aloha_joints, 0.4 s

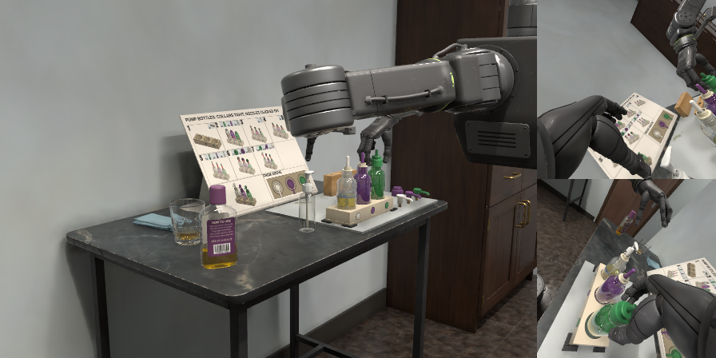R joints 106 56 -118 120 95 -38 -8, 442 -129 145, -1 -3 -100, 39 92 -3, 44, tips 13 11 105, 20 67 106, 5 67 105, -8 34 56, -18 33 50. L joints 78 76 -93 134 4 -17 77, 475 135 221, 47 -43 -77, -57 51 -64, 80, tips 13 7 104, 18 -86 105, 3 -85 106, -11 -86 103, -24 -86 87. Torso joints 657. Base. Camera -310 1153 397, 65 -73 -20, -75 -66 -1
[1.364, 1.326, -1.626, 2.336, 0.077, -0.300, 1.336, 0.99, 0.013, 0.007, 0.104, 0.018, -0.086, 0.105, 0.003, -0.085, 0.106, -0.011, -0.086, 0.103, -0.024, -0.086, 0.087, 1.858, 0.981, -2.055, 2.103, 1.662, -0.669, -0.135, 0.54, 0.013, 0.011, 0.105, 0.020, 0.067, 0.106, 0.005, 0.067, 0.105, -0.008, 0.034, 0.056, -0.018, 0.033, 0.050, 0.657, 0.000, 0.000, 0.000]

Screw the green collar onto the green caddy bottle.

[1.360, 1.326, -1.623, 2.335, 0.072, -0.299, 1.340, 0.99, 0.013, 0.007, 0.105, 0.018, -0.086, 0.105, 0.004, -0.086, 0.106, -0.011, -0.086, 0.102, -0.023, -0.086, 0.087, 1.799, 0.894, -1.986, 2.347, 0.837, -1.149, 1.453, 0.54, 0.013, 0.011, 0.105, 0.020, 0.067, 0.106, 0.005, 0.068, 0.105, -0.008, 0.034, 0.055, -0.018, 0.033, 0.050, 0.657, 0.000, 0.000, 0.000]
